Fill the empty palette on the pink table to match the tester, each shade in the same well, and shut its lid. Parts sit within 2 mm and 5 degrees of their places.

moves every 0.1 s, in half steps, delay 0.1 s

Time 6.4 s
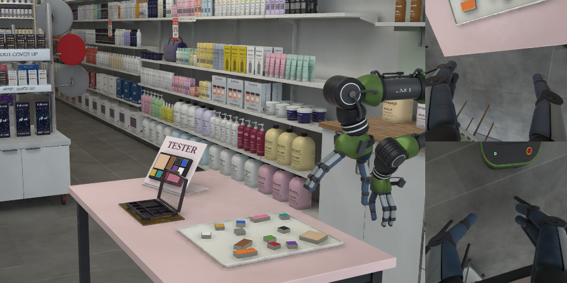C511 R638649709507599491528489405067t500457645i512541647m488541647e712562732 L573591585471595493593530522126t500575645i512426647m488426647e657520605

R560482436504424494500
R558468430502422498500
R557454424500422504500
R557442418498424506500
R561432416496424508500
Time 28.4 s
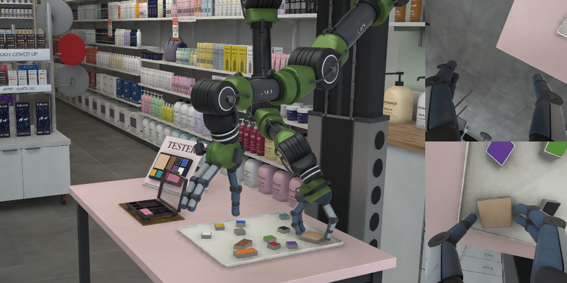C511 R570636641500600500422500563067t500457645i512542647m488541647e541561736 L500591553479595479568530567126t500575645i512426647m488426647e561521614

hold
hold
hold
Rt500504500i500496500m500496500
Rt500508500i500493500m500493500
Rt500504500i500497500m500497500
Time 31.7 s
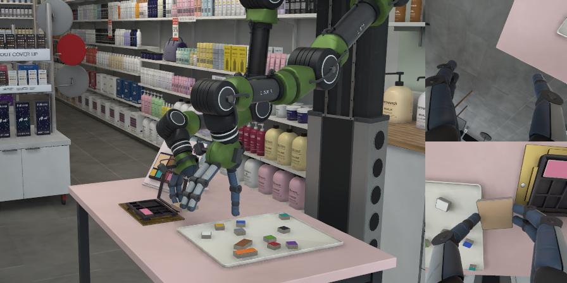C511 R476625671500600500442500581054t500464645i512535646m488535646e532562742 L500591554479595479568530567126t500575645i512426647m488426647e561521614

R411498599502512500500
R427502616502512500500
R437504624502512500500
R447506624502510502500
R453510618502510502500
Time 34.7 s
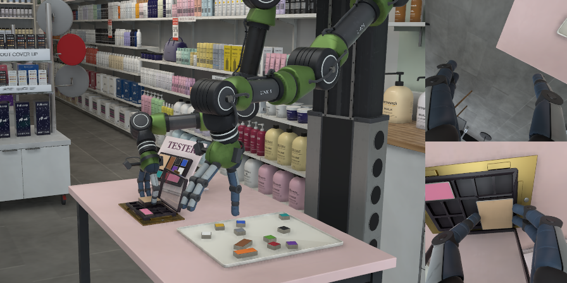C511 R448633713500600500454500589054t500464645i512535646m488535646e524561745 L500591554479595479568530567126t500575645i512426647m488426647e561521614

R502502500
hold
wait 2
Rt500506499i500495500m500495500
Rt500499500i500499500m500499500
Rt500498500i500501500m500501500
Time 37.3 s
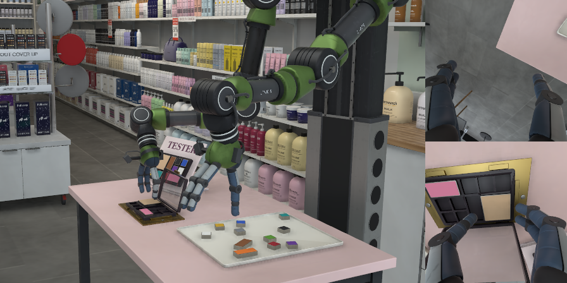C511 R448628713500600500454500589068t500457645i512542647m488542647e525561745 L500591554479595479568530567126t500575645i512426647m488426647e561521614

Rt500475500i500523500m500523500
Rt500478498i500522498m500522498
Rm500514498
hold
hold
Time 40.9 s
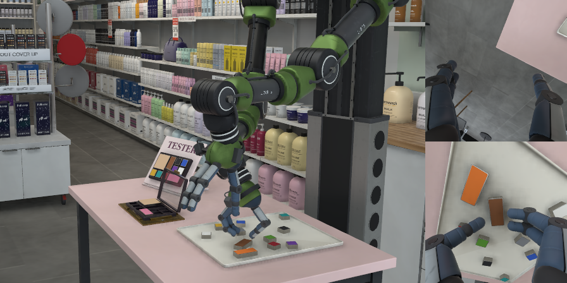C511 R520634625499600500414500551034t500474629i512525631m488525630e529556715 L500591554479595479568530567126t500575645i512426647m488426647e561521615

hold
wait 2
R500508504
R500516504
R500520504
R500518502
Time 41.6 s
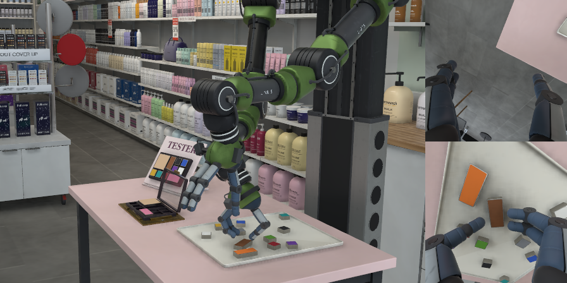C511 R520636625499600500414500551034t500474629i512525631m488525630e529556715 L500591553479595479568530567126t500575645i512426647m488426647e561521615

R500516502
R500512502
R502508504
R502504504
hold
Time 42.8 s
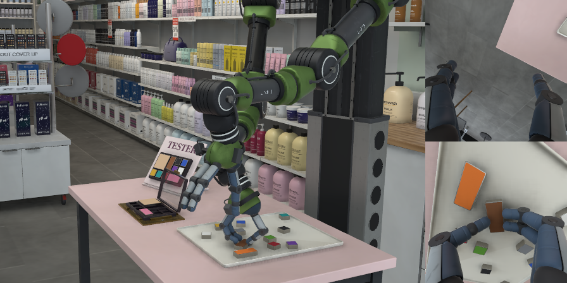C511 R520639625499600500414500551017t500483630i512517631m488517631e529555714 L500591553479595479568530567126t500575645i512426647m488426647e561521615

Rt500502498i500498498
Rt500505498i500496499m500496499
R500496502i500495499
R500484504i500495498
R498468504m500495498
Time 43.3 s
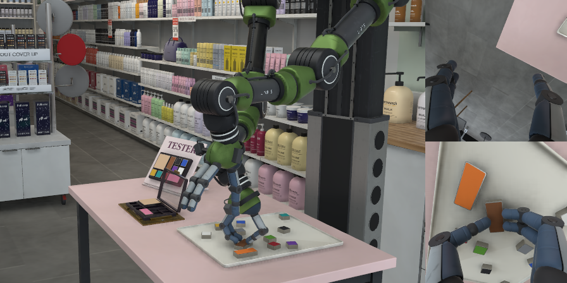C511 R520639625500600500414500551017t500483629i512517631m488517631e529555714 L500591553479595479568530567126t500575645i512426647m488426647e561521614

R488450514500502500500
R472438528500506500500
R450444552500512500500
R430462574500516500500
R415482591500518500500
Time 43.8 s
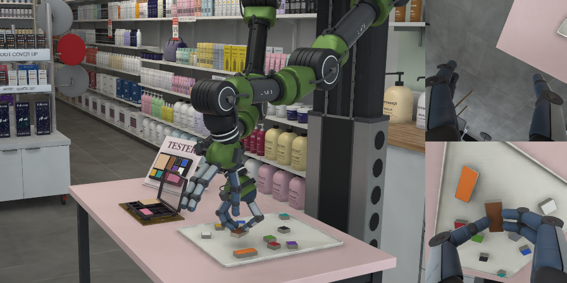C511 R516630629499600500416500554017t500483629i512517631m488517631e529557720 L500591553479595479568530567126t500575645i512426647m488426647e561521615

R407492597502520500500
R405496599502522500500
R403496595502522500500
R403498593500520500500
R403500591500520500500
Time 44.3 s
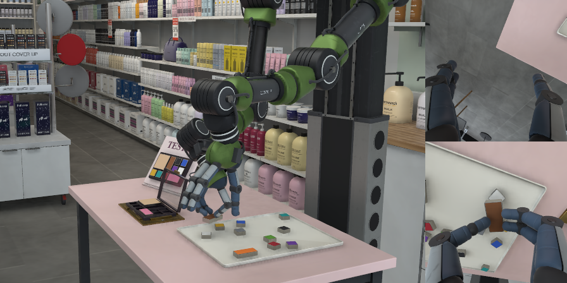C511 R497627648500600500424500565017t500483629i512517631m488517631e529560733 L500591554479595479568530567126t500575645i512426647m488426647e561521614

R401500591500520502500
R399500591502522502500
R399500593502522502500
R403500597502522500500
R411500603502520500500
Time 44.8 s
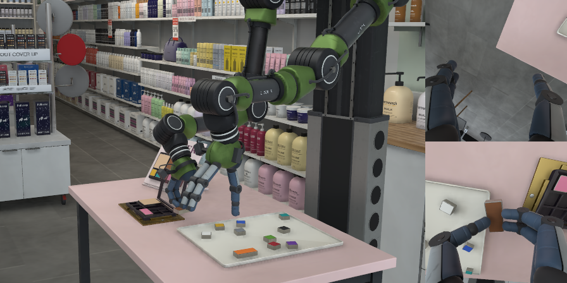C511 R476627667500600500435501576017t500483629i512517631m488517631e529561739 L500591554479595479568530567126t500575645i512426647m488426647e561521614

R419500609502520502500
R429500614502520502500
R439500616502520502500
R451506608502518500500
R461516592502516502500
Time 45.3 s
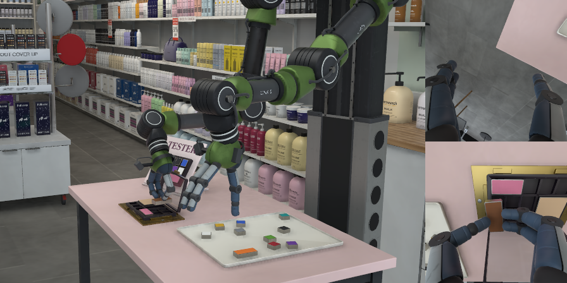C511 R459627690500600500447501585017t500483629i512517631m488517631e527561742 L500591554479595479568530567126t500575645i512426647m488426647e561521614

R474524568502512500500
R486528540
R494524520
hold
R502506502500500502500
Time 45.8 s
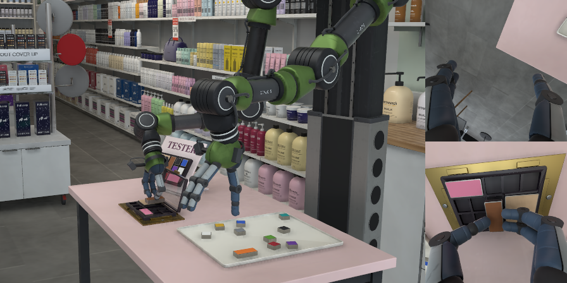C511 R453632703501600500454500589017t500483629i512517631m488517631e527561744 L500591554479595479568530567126t500575645i512426647m488426647e561521614

Ri500496499m500495497
hold
hold
hold
hold
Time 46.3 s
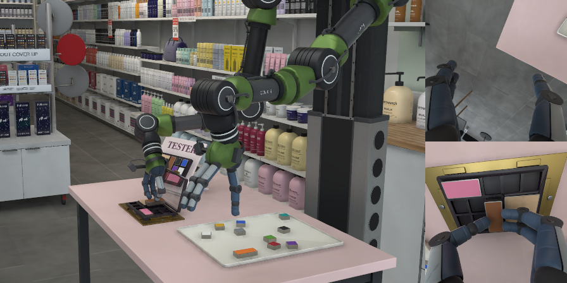C511 R453633703500600500454500589017t500483629i512516631m488517630e527561744 L500591554479595479568530567126t500575645i512426647m488426647e561521614

R502502500
R502506500
R502510502
R502512502
R502510502500502500500
R502508500
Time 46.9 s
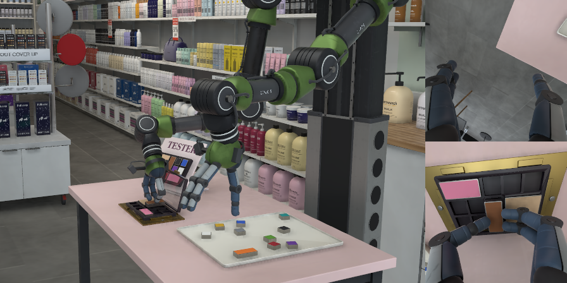C511 R453635703500600500454500589017t500483629i512516631m488517630e527561744 L500591554479595479568530567126t500575645i512426647m488426647e561521614

R502506500
R502504500
hold
R502500502
hold
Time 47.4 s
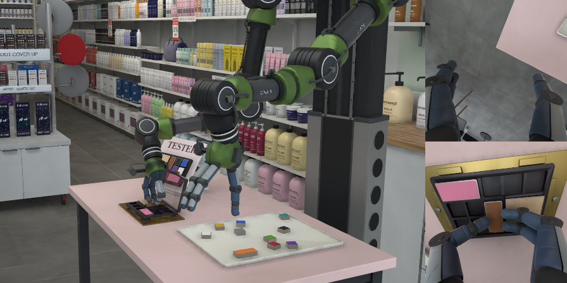C511 R453636703500600500455500589017t500483629i512516631m488517630e526561744 L500591554479595479568530567126t500575645i512426647m488426647e561521614

hold
Rt500503499i500498500m500498499
Rt500499500i500499500m500499500
Rt500498500i500502500m500502500
Rt500497500i500503500m500503500
Rt500493500i500508500m500508500
Rt500493500i500508499m500507500
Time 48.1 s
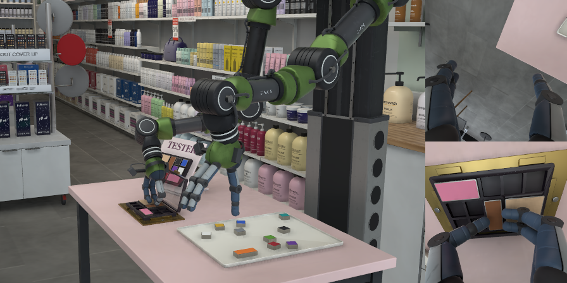C511 R453636703500600500455500589020t500481629i512518631m488518630e526561744 L500591554479595479568530567126t500575645i512426647m488426647e561521614

hold
hold
Ri500501500
hold
R502490498
R504472496
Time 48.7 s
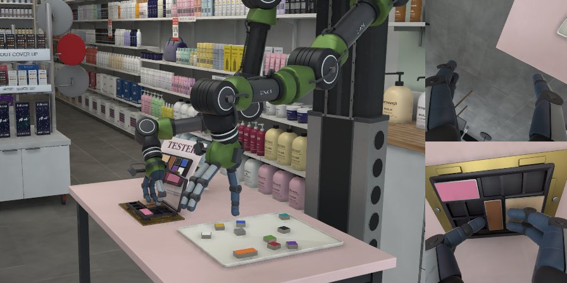C511 R453636703500600500455500589034t500474630i512525630m488525630e526561744 L500591554479595479568530567126t500575645i512426647m488426647e561521614

R512456480500498500500
R526448458
R540454430500496500500
R555468406500494500500
R565484392500494500500
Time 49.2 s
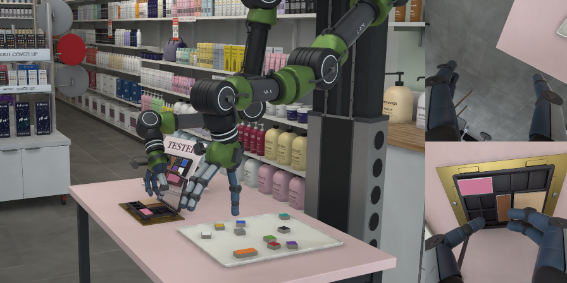C511 R457629697500600500454500589034t500474630i512525630m488525630e529561744 L500591554479595479568530567126t500575645i512426647m488426647e561521614

R573492388498494500500
R579496393498494500500
R591496401498494500500
R605498419498494500500
R618500443498494500500
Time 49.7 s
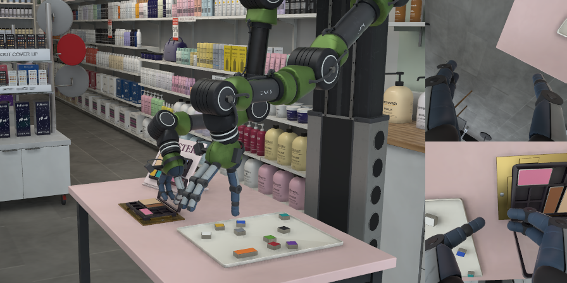C511 R471627675500600501450499586034t500474630i512525630m488525630e531562742 L500591554479595479568530567126t500575645i512426647m488426647e561521614

R628502465498494500500
R636504481498494498500
R638502487498494498500
R638502487498494498500
R636502483498494500500
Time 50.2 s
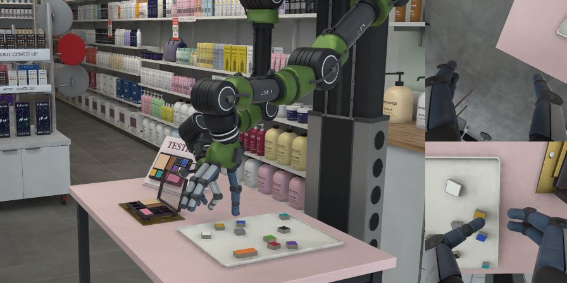C511 R498627666499600501446499584034t500474630i512525630m488525630e540562750 L500591554479595479568530567126t500575645i512426647m488426647e561521614

R634502477498494500500
R634500475498494498500
R634500473500494498500
R632502471500494498500
R630504473500494498500
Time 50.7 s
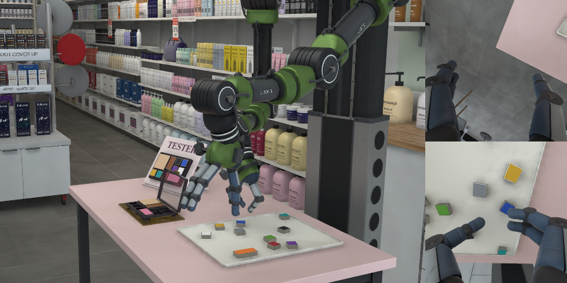C511 R526627661499600501442499582034t500474630i512525630m488525630e542561758 L500591554479595479568530567126t500575645i512426647m488426647e561521614

R616510475498494498500
R596522481
R568530486498496498500
R540534492
R518526498
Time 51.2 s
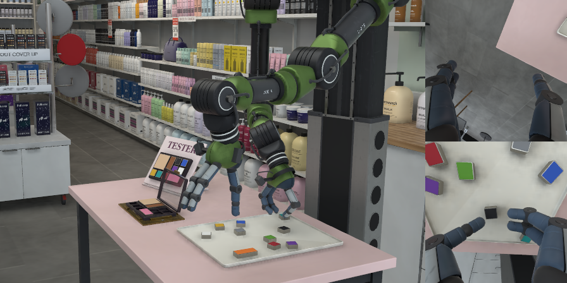C511 R548630656499600500439499579034t500474630i512525630m488525630e538562756 L500591554479595479568530567126t500575645i512426647m488426647e561521614

R506516500
hold
hold
hold
R500506502
R500514502
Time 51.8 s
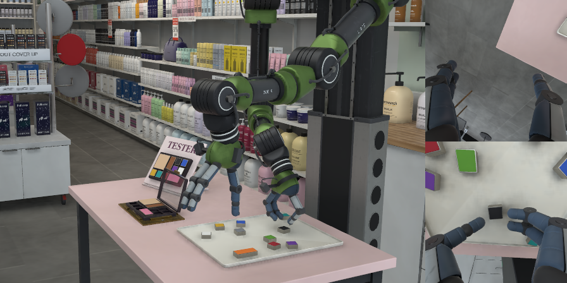C511 R551634656500600500439500579034t500474630i512525630m488525630e538562755 L500591554479595479568530567126t500575645i512426647m488426647e561521614

R500520500
R502520500
R502516502
R502514502
R502510502
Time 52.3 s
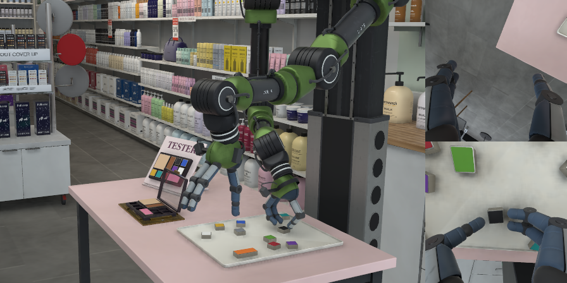C511 R551638656500600500439500579034t500474630i512525630m488525630e538562754 L500591554479595479568530567126t500575645i512426647m488426647e561521614

hold
R502502502
hold
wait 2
Rt500504500i500496500m500496500
Rt500512500i500488500m500488500
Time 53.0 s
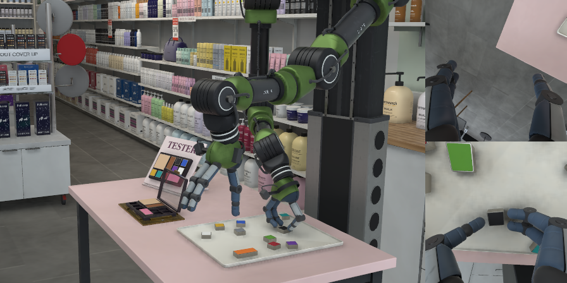C511 R551639656500600500439500579034t500474630i512525630m488525630e538562754 L500591554479595479568530567126t500575645i512426647m488426647e561521614

Rt500512500i500488500
Rt500501500i500499500m500499500
Rt500501498i500499499m500499499
Rt500502498i500499498m500499498
Rt500506498i500495498m500495498
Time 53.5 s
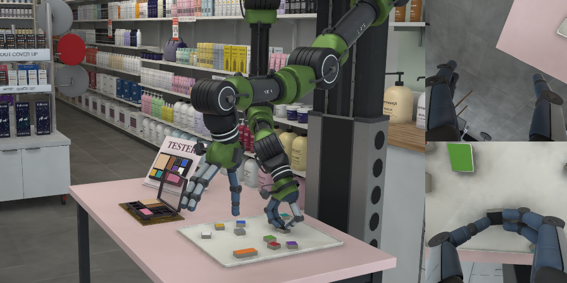C511 R551639656500600500439500579017t500483628i512518630m488517630e538562754 L500591554479595479568530567126t500575645i512426647m488426647e561521614

R500498502
R500492502m500494498
R498476502i500495498
R492458502t500506497
R472442506500502500500
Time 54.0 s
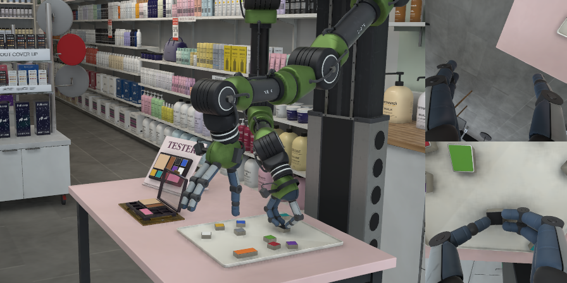C511 R551637656500600500439500579017t500483629i512517630m488517630e538562754 L500591554479595479568530567126t500575645i512426647m488426647e561521614

R446440514500504500500
R412456519500506500500
R386476525500506500500
R370492525500506502500
R364496527500506502500
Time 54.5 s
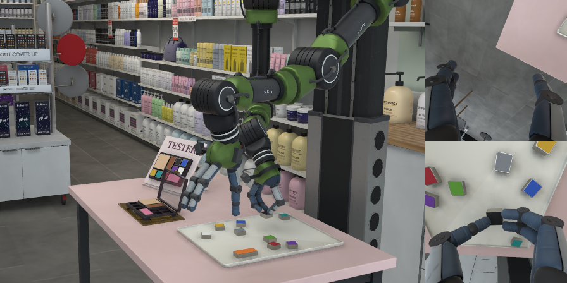C511 R535628659501600500441501581017t500483629i512517630m488517630e540561758 L500591554479595479568530567126t500575645i512426647m488426647e561521614

R364498527500506502500
R364498529502506502500
R364496529502506502500
R364496529502508502500
R362496527500508502500
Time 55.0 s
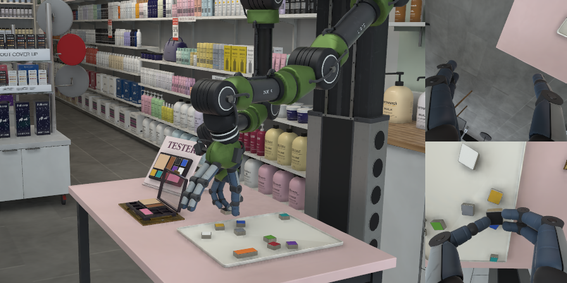C511 R507627664501600500445500583017t500483629i512517630m488517630e542562753 L500591554479595479568530567126t500575645i512426647m488426647e561521614

R362496529500506502500
R364494535500506502500
R370494547502506502500
R386496569502508502500
R401500591
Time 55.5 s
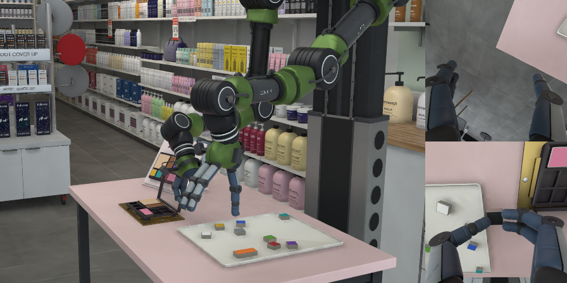C511 R478627671501600500449501586017t500483629i512517630m488517630e535562744 L500591554479595479568530567126t500575645i512426647m488426647e561521614

R423502607502506502500t500507496i500496499m500496499
R439504614502506502500
R455512602502506500500
R465520584
R478528556502502500500
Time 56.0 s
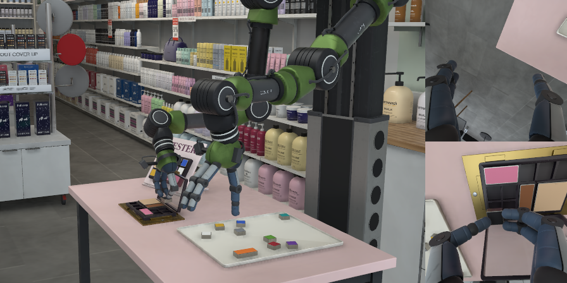C511 R463628692500600500453501588017t500483629i512517631m488517631e533562745 L500591554479595479568530567126t500575645i512426647m488426647e561521615

R488530532502502502500
R498522514
hold
hold
R502498500
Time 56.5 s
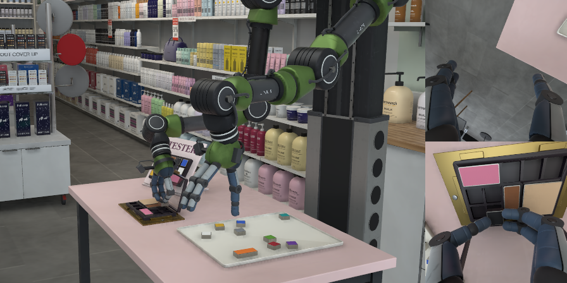C511 R461633698500600500454500589017t500483629i512517631m488517631e532562745 L500591554479595479568530567126t500575645i512426647m488426647e561521614

hold
hold
hold
R502504500
R502510500500502500500
R504512500
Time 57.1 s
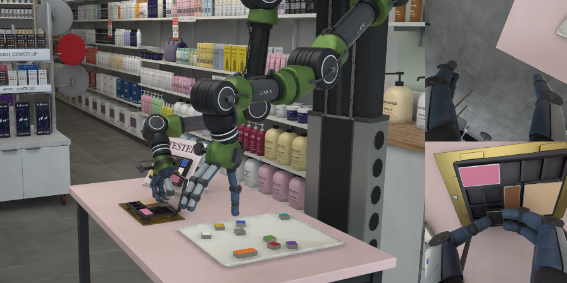C511 R461633698500600501454499589017t500483629i512517631m488517631e532562745 L500591554479595479568530567126t500575645i512426647m488426647e561521614

R504512500500504500500
R504510500
R502510502
R502508502
hold
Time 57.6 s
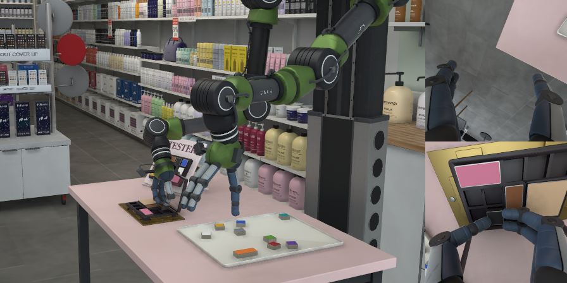C511 R461636698500600501456499590017t500483629i512517631m488517631e532562745 L500591554479595479568530567126t500575645i512426647m488426647e561521614

R502502500
Rm500494497
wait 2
Rt500505498i500496498m500496498
Rt500502499i500499499m500498499
Rt500499500i500501500m500501500
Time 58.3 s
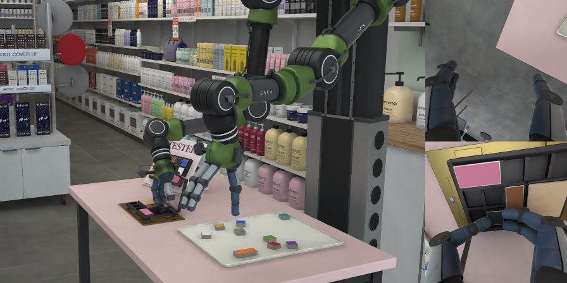C511 R461636698500600501456499590017t500483629i512517631m488517631e532562745 L500591554479595479568530567126t500575645i512426647m488426647e561521614

Rt500498500i500503500m500503500
Rt500496500i500504500m500504500
Rt500492500i500507500m500508500
Rm500506500
Rt500495500m500504499
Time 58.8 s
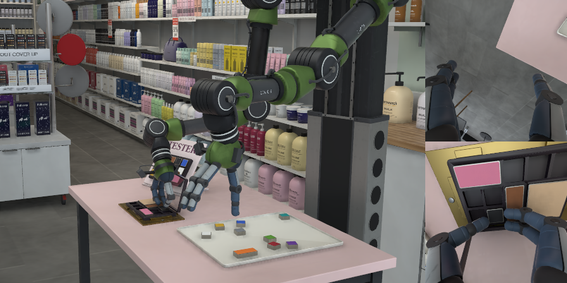C511 R461636698500600501456499590025t500479629i512521631m488522631e532562745 L500591554479595479568530567126t500575645i512426647m488426647e561521614

hold
hold
R502496502
R502482500
R504466492498502500500
R512452470498506500500
